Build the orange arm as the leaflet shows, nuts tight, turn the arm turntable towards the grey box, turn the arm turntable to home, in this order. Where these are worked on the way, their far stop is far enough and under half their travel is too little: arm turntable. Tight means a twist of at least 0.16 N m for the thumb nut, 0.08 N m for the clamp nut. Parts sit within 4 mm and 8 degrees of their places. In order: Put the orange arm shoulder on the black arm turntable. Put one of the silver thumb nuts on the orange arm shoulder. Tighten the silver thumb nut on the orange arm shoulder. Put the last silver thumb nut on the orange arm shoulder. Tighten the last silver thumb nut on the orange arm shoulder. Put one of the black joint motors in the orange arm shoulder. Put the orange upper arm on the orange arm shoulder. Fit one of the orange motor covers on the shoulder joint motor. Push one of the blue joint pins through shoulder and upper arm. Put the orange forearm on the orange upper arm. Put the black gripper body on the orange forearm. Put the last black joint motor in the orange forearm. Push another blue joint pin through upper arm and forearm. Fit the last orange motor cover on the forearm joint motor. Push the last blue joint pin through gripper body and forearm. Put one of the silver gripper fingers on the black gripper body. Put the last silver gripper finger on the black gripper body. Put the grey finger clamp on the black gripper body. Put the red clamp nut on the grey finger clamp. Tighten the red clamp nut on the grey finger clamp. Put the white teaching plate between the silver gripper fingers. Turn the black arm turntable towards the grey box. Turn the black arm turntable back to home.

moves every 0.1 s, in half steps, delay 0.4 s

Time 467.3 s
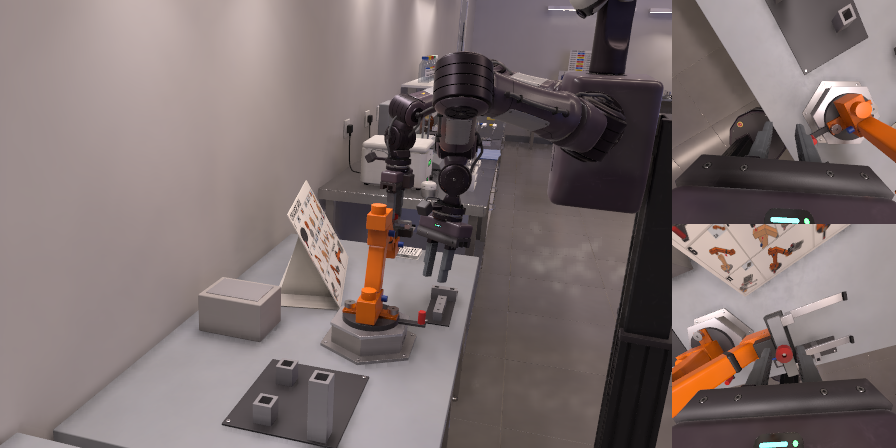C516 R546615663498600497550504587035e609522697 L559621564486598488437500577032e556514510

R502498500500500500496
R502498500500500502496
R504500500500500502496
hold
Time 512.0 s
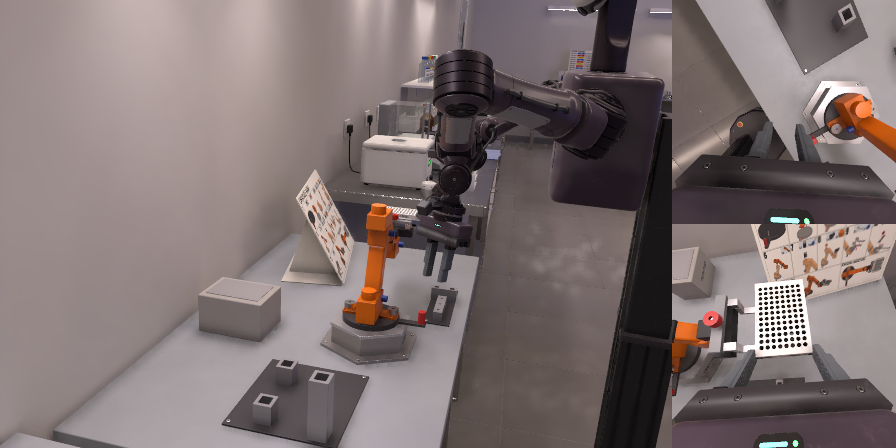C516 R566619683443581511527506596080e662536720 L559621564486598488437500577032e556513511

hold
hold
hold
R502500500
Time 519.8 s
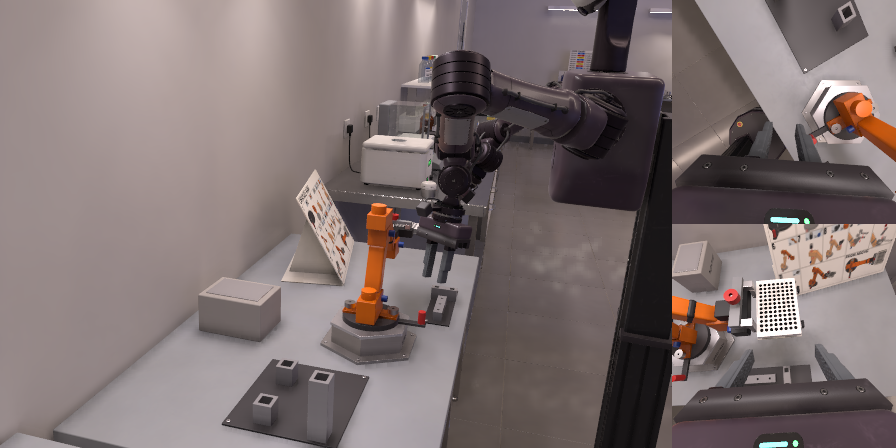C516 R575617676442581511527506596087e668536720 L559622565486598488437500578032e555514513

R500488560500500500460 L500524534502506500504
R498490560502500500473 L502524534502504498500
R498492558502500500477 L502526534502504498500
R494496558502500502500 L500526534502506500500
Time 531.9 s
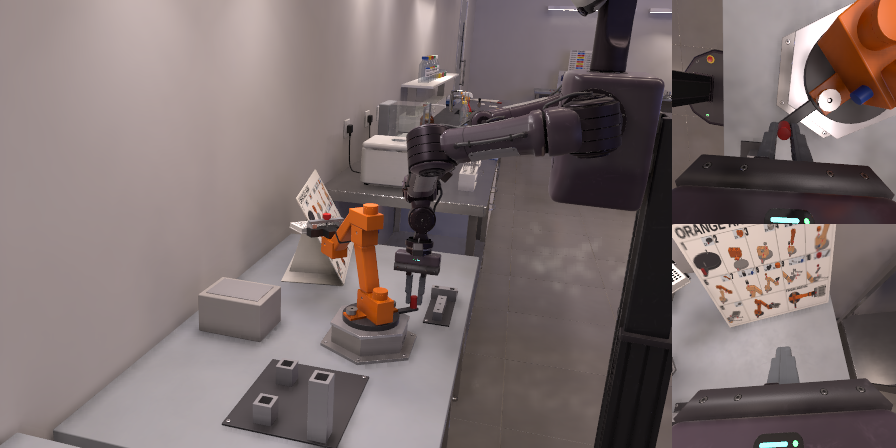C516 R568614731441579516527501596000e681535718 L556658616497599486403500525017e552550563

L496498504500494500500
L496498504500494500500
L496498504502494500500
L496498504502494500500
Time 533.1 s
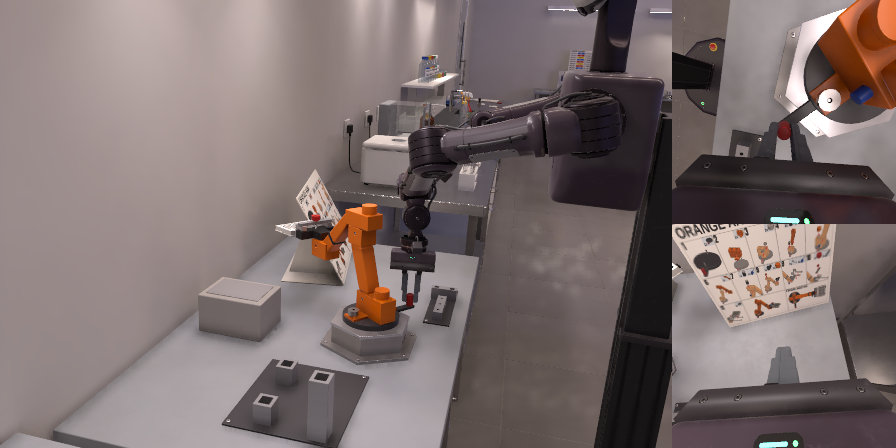C516 R568614731441579516527501596000e681535718 L554658619499599486401500513017e554552565

L498498502500494500500
L498498502500494500500
L496498502500494500500
L496498504500494500500
L496498504500494500500
L496498502500494502500
L496498502502494502500
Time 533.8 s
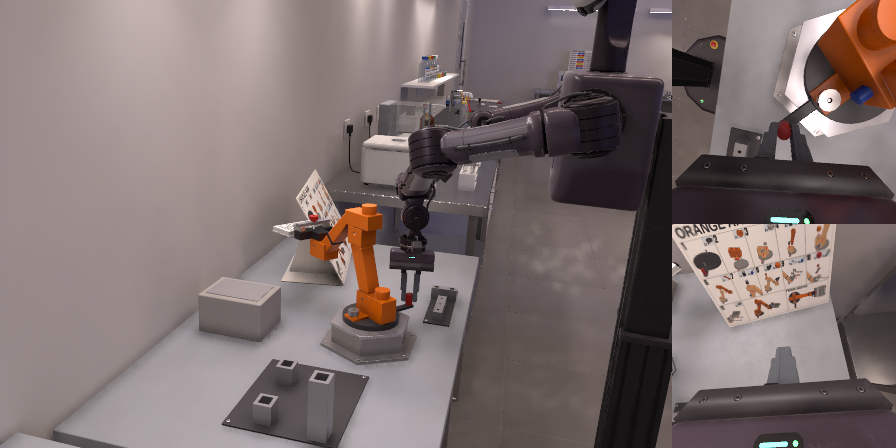C516 R568615731441579516527501596000e681535718 L554658620499599486400500510017e554552565

L496498502502494500500
L496498502500492500500
L496498502500494500500
L496498502500494500500
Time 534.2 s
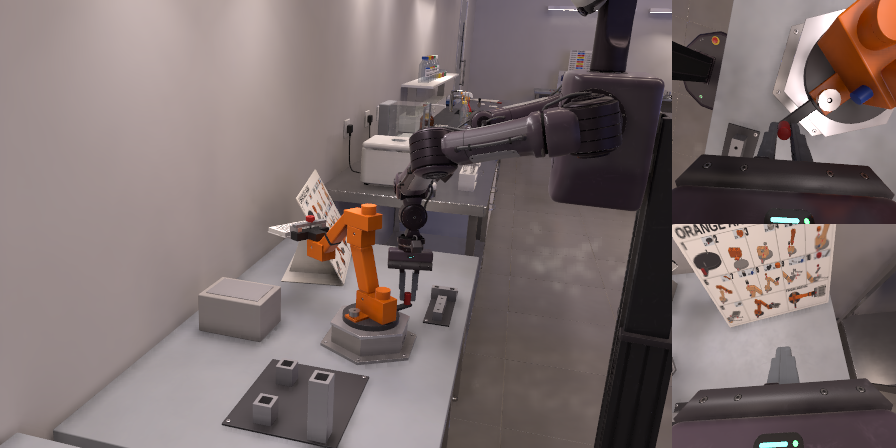C516 R568614731441579516527501596000e681535718 L553658621500599486400500505017e554552566

L496498502500494500500
L496498502500494500500
L496498502500494500500
L496498502500494500500
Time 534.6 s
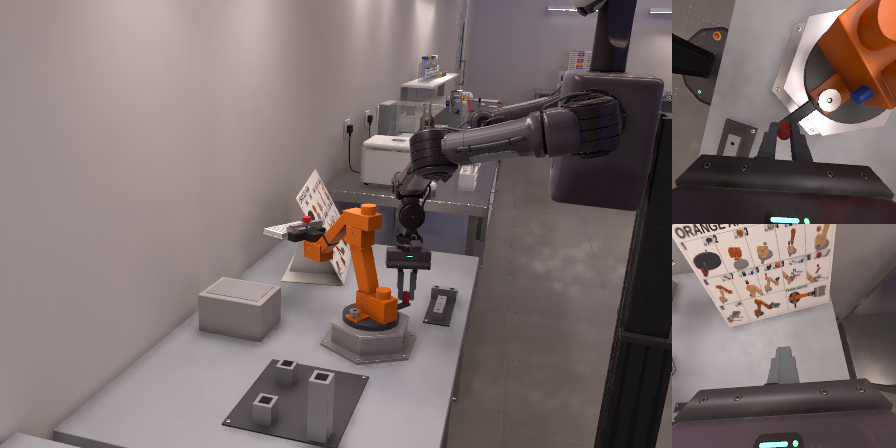C516 R568615731441579516527501596000e681535718 L552658622500599486400500501017e555553567

L496498502500494500500
L494498504502494502500
L492498505502492502500
L489498507502492500500
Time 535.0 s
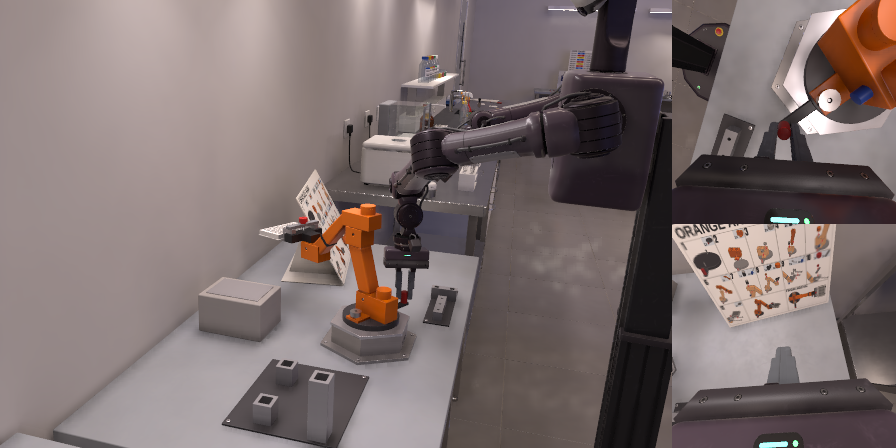C516 R568615731441579516527501596000e681535718 L551658623501599486400500496017e555553568

L500500498500504500500
hold
hold
hold
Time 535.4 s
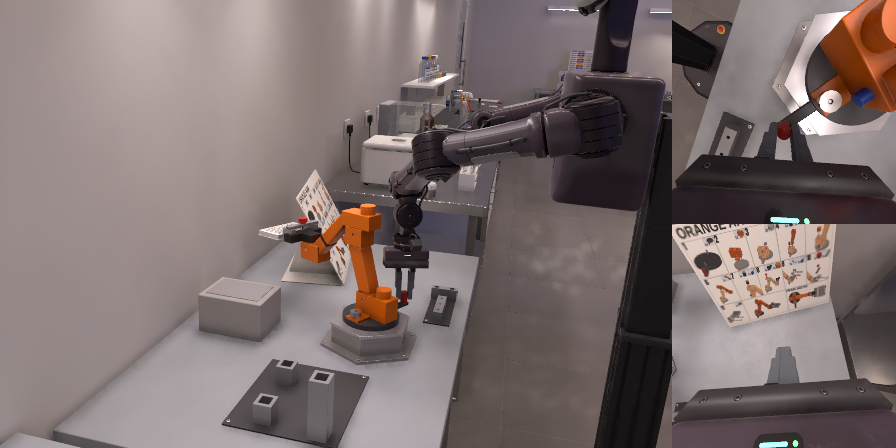C516 R569614731441579516527501596000e681535718 L551658623501599486400500492017e556554569

hold
hold
hold
L500500498502498500500
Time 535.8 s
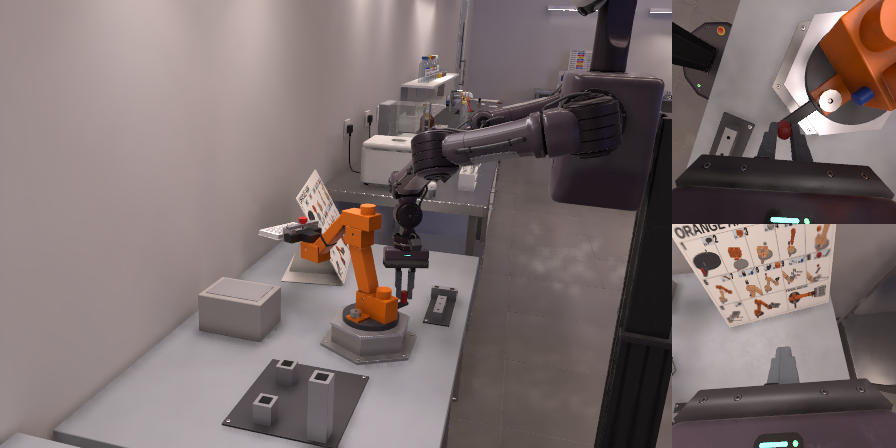C516 R568615731441579516527501596000e681535718 L551658623501599485400500494017e556554569

L498500500
hold
L498500500500498500500
L498500502500496500500
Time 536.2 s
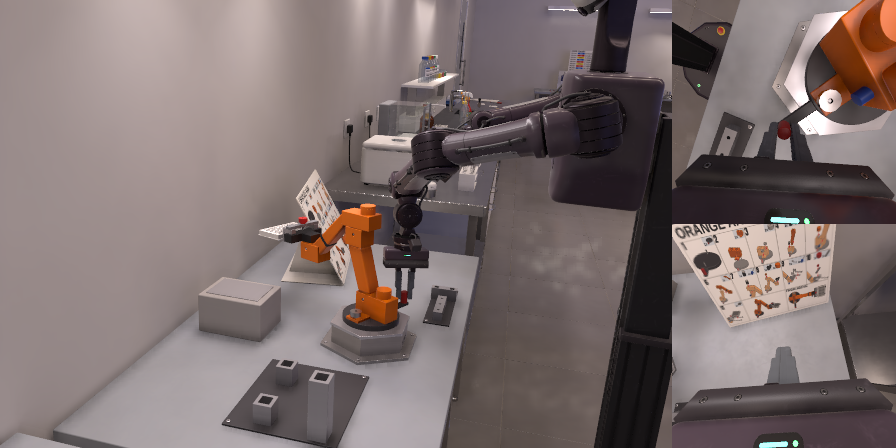C516 R568615731441579516527501596000e681535718 L551658623501599485400500494017e556554569

L496500502
L496500502502496500500
hold
L494500504502496500500
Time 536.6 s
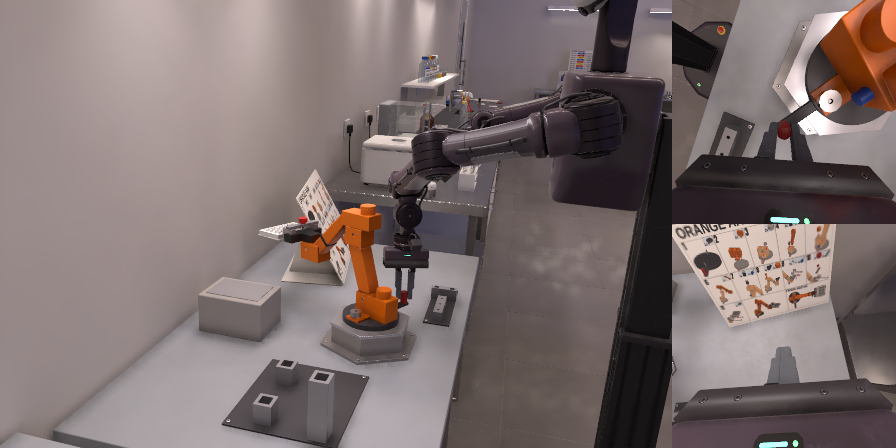C516 R569614731441579516527501596000e681535718 L551658623501599485400500493017e556554569

L494500504500496500500
L500500498500500500500
L500500498502500500500
hold
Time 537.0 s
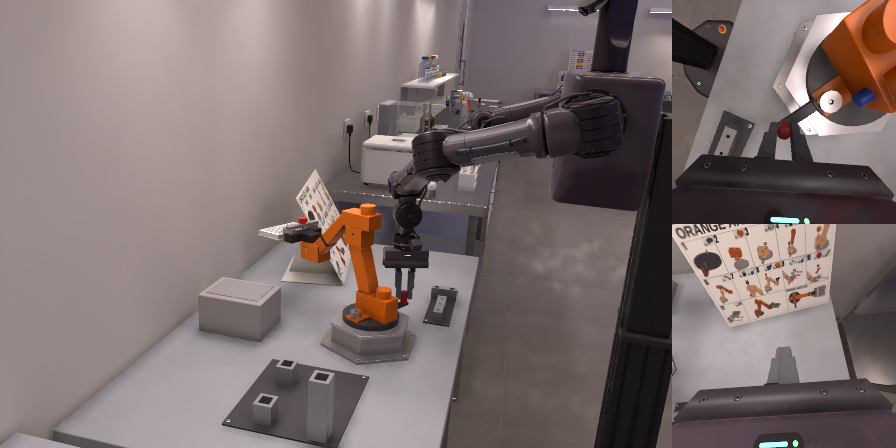C516 R569614731441579516527501596000e681535718 L551658623502599485400501491017e556554569

hold
hold
hold
hold
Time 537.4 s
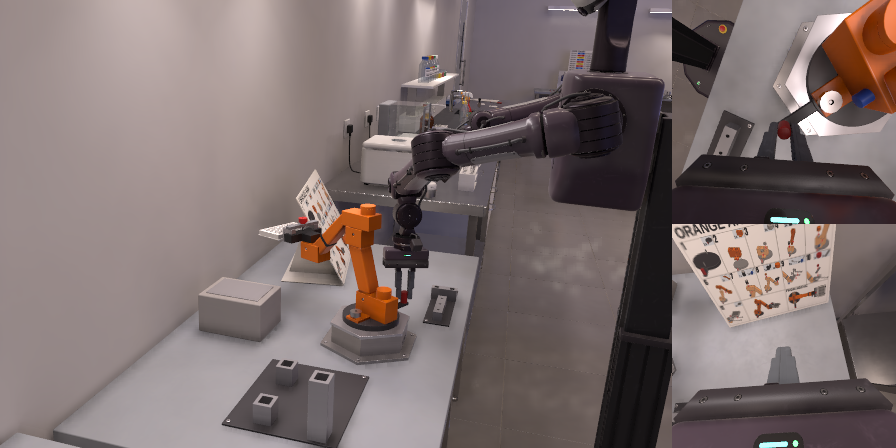C516 R568615731441579516527501596000e681535718 L551658623502599485400500491017e556554569

L500500498
L502500496
L502500496502502500500
L504500494502504500500
L507500490500506500500
L509500489500508500500
L509500489500508500500
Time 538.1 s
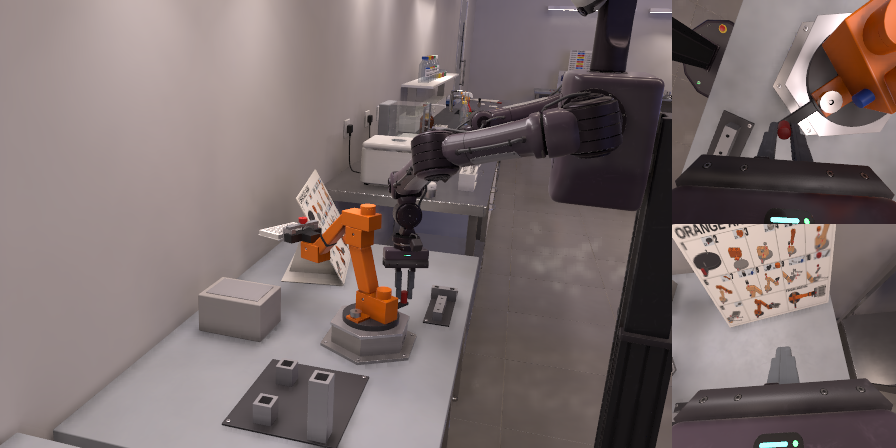C516 R568615731441579516527501596000e681535718 L551658623502599485400500491017e556554568

L509500487498508500500
L509500487498508500500
L509500487498506500500
L509500487498506500500
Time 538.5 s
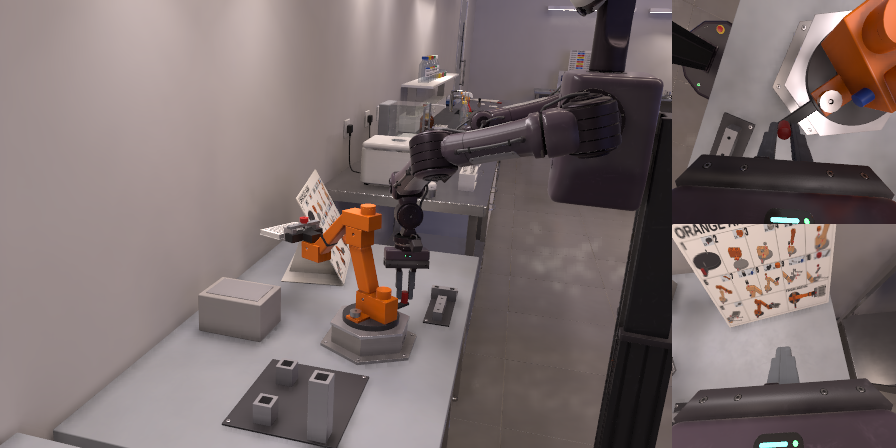C516 R568615731441579516527501596000e681535718 L552658623501599486400500495017e555554567

L509500487498506500500
L509500487498506500500
L509500487498506500500
L509500487498506500500
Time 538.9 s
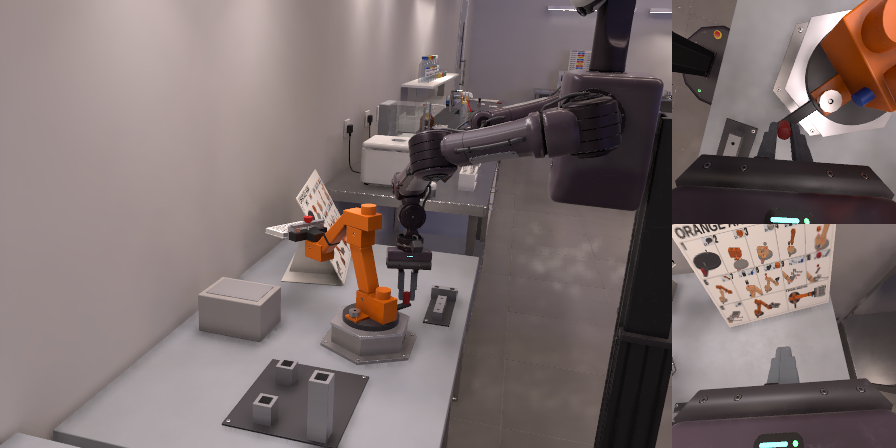C516 R568615731441579516527501596000e681534718 L553658621500599486400500500017e554553566

L509500489498506500500
L509500489498506500500
L509500487500506500500
L509500487500506500500
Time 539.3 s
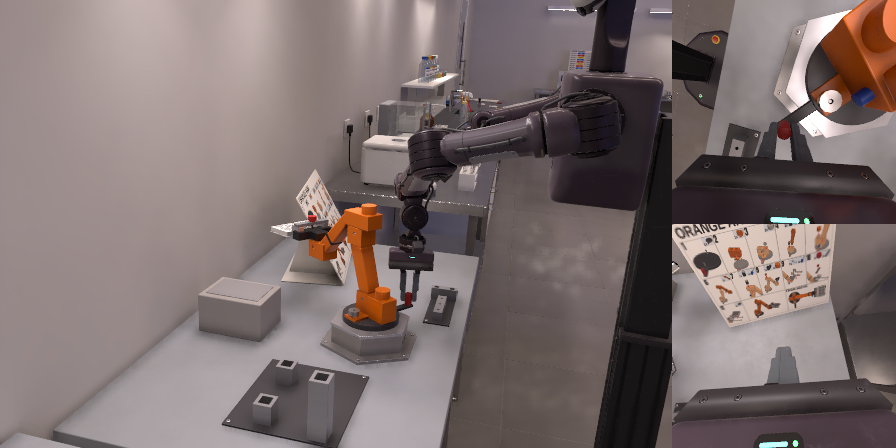C516 R568615731441579516527501596000e681534718 L554658620499599486400500506017e554553565

L507500488498506500500
L507500488498506500500
L507500486498506500500
L507500486500506500500
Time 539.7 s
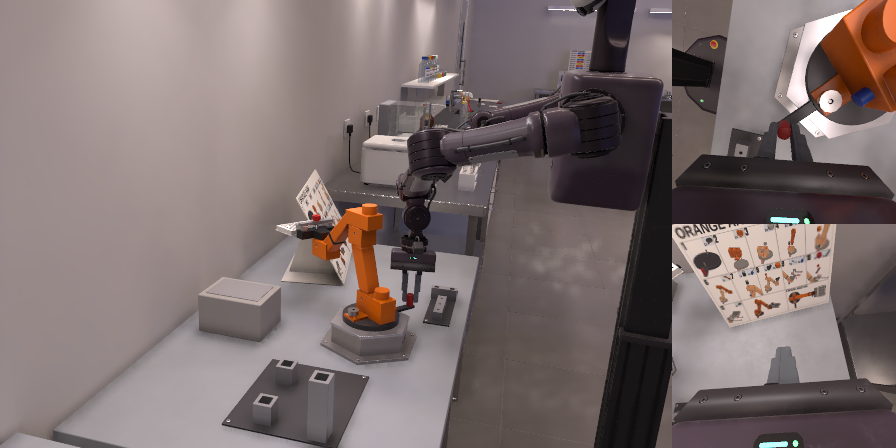C516 R568615731441579516527501596000e681534718 L555658619499599486401500511017e553553564

L507500486500506500500
L507500486498506500500
L507500486498506500500
L507500486498506500500
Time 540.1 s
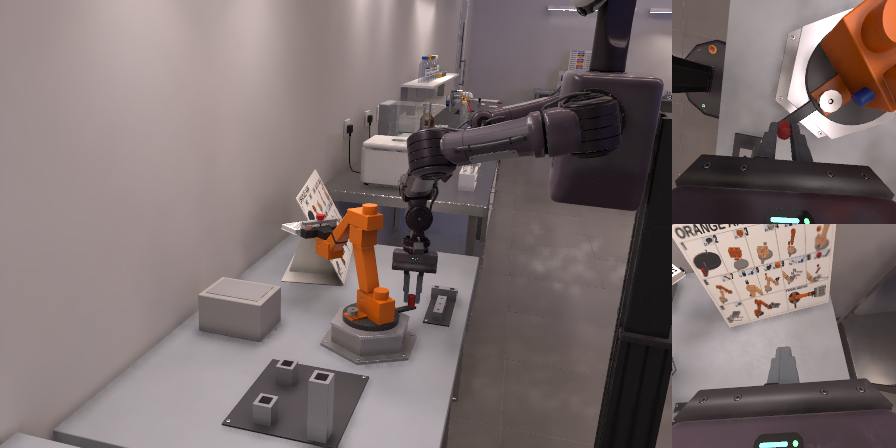C516 R568615731441579516527501596000e681534718 L556658617498599486401500516017e553552563

L507500486500506500500
L507500486500506500500
L507500486498506500500
L507500486498506500500
